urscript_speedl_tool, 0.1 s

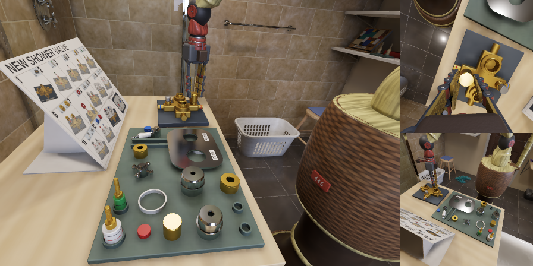R -2 273 784, 0 100 0, -82 0 -57, 33. Camera 372, 4 51 86, 100 -8 0

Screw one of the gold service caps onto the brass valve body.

speedl(in_tool([0.000, 0.000, 0.009, 0.00, 0.00, 0.00]), a=5)
rq_move(200)
